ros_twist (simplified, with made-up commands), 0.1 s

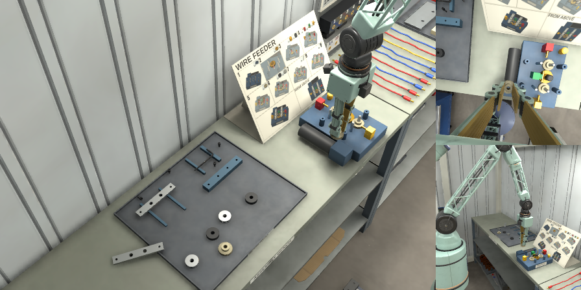R 612 -99 921, 0 3 -100, 0 -100 -3, 22. Base. Camera 122 929 2099, 46 -46 -76, -73 -69 -3

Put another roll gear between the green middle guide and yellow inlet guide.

twist: {linear: {x: -0.009, y: -0.229, z: 0.035}, angular: {x: 0.00, y: 0.00, z: 0.00}}
gripper: {position: 0.000}
cmd_vel: {linear: {x: 0.000, y: 0.000}, angular: {z: 0.00}}
